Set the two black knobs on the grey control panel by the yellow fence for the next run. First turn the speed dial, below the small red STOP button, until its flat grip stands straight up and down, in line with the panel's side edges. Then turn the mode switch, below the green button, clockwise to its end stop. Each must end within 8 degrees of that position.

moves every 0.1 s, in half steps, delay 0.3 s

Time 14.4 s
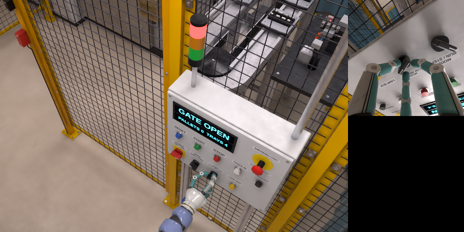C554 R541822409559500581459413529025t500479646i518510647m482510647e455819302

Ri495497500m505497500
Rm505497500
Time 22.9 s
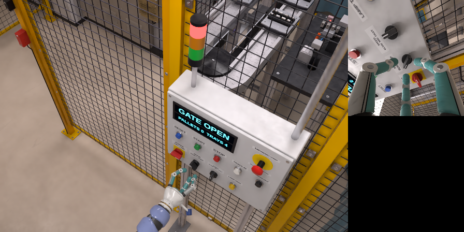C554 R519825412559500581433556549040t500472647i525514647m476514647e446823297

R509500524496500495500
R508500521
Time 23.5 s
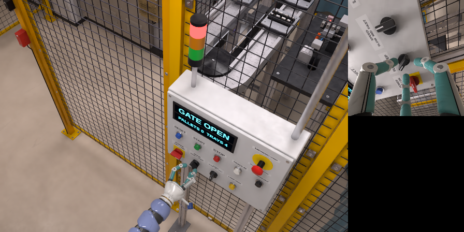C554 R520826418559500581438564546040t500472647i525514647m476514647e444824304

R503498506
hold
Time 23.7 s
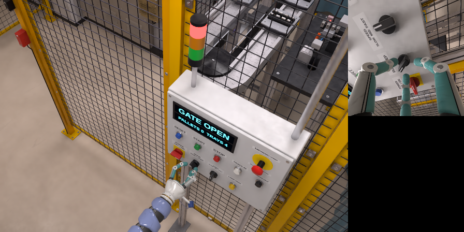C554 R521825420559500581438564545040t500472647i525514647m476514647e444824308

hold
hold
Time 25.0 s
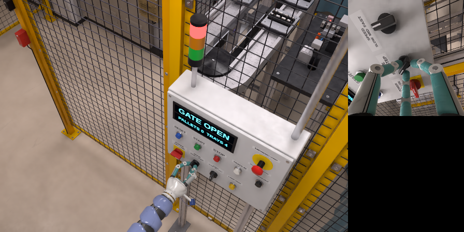C554 R522825422559500581438564545018t500484648i516509647m486508647e444823309

Ri495497500m505496500
Ri499499499m505496499
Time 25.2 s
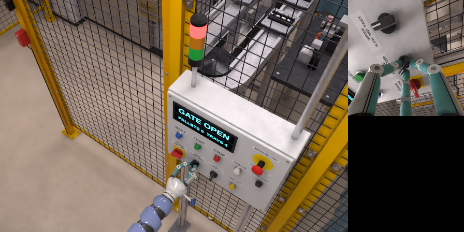C554 R522825422559500581438564545016t500482647i514508647m488507647e444823309

Ri498498499
Rt500508497i491494495m509494494
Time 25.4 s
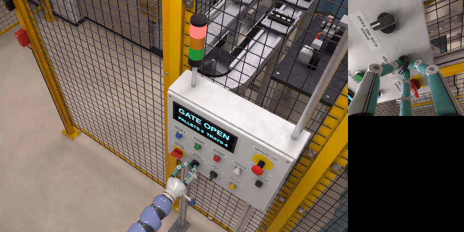C554 R522825422559500581438564545013t500482647i512507647m490506647e444823309

Rt500514493i483489489m516489488
R498498499t500518491i479487485m520486484
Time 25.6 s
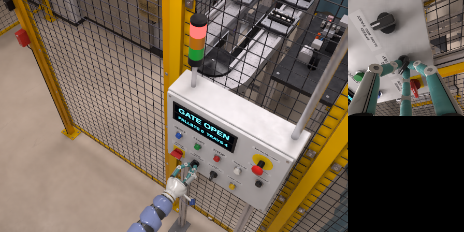C554 R522825422559500581438564545011t500481647i510506647m492506648e444823309

Ri482487486m518486485
Rt500517491
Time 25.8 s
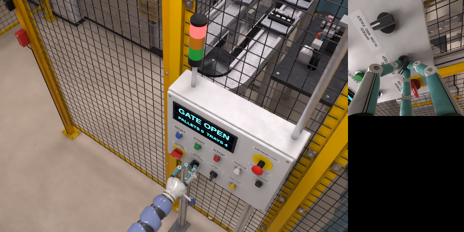C554 R522825422559500581438564545007t500483647i508506646m494506647e444823309

Ri483487487
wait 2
R498498496503500502500
R499498497506500506500
R499498497511500513500i484487487m517485485
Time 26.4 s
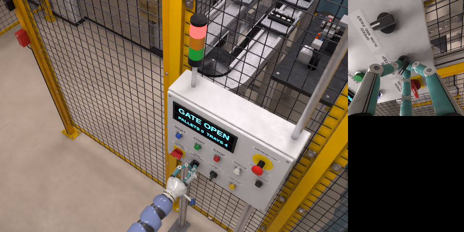C554 R522825422559500581438564545005t500484646i506505645m495505646e444823309

R498498499514500520500
R497498498520500526500
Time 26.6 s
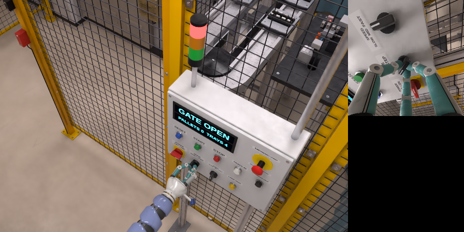C554 R522825422559500581437563546005t500484646i506505645m495505646e444824309

R497496498523500532500
R497496498527500537500i484488488m516485486
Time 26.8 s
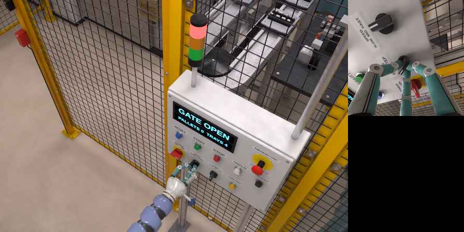C554 R522825422559500581436560547005t500483646i506505645m495505646e444824310

R497496498529500538500
R497496498525500533500
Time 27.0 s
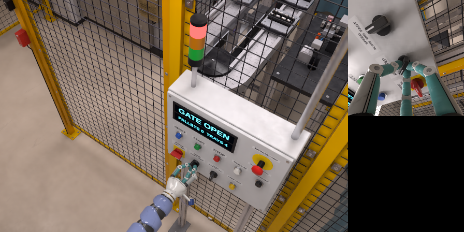C554 R522825422559500581432553550005t500483646i507504645m495505646e444824310

R498496496518500525500i484487488m515484486
R498498496514500520500
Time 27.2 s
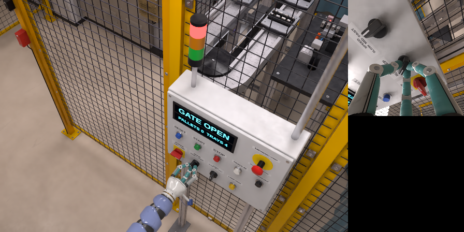C554 R522825422559500581427543553005t500483646i507504645m495505646e444824310

R498498499511500516500
R498498499512500514500
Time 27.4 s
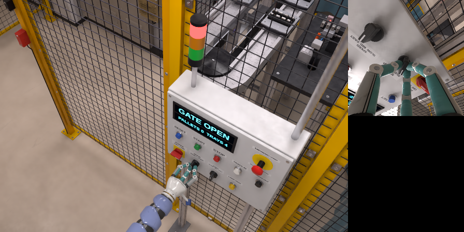C554 R522825422559500581424532556005t500483646i506504645m495505646e443825310

R499498497511500516500
R499496497517500522500t500518491i485487488m515483486
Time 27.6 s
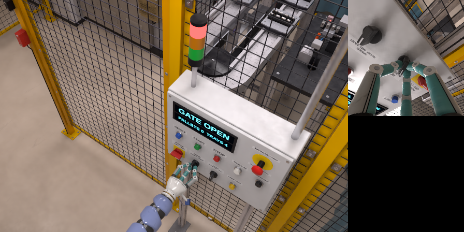C554 R522825422559500581422525557005t500483646i506504645m495505646e444824310

R499496497522500529500
R499496497527500537500
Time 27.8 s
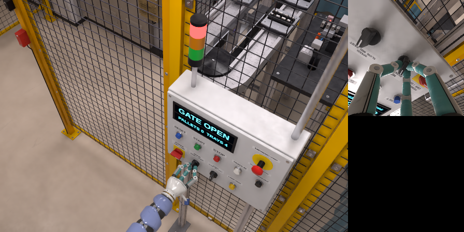C554 R522825422559500581421520558005t500483646i506504645m495505646e443825310

R499496497530500541500
R499496497531500542500
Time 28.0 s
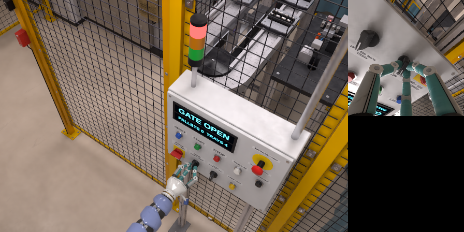C554 R522825422559500581420512559005t500483646i506504645m495505646e443825310

R499496497531500542500
R499496497530500541500
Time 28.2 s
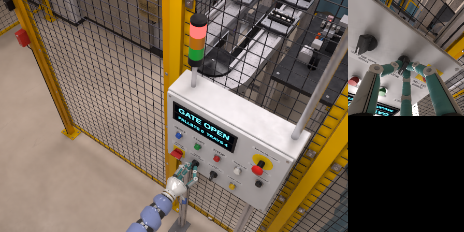C554 R522824422559500581419502559005t500483646i506504645m495505646e443825310

R500496496528500540500
R500496496527500537500t500518490i486487489m514482487
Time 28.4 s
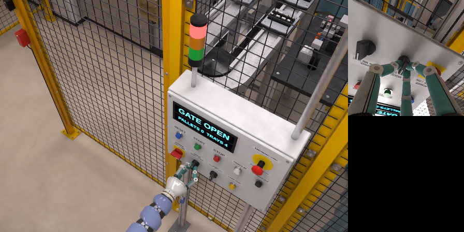C554 R522824422559500581420489559005t500483646i506504645m495505646e443825310

R500496496525500533500
R500496496523500532500
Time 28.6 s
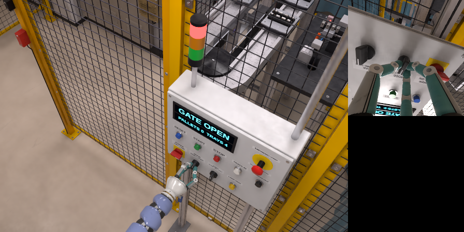C554 R522824422559500581422475557005t500483646i506504645m495505646e443825310

R500496496520500528500
R500496496518500525500
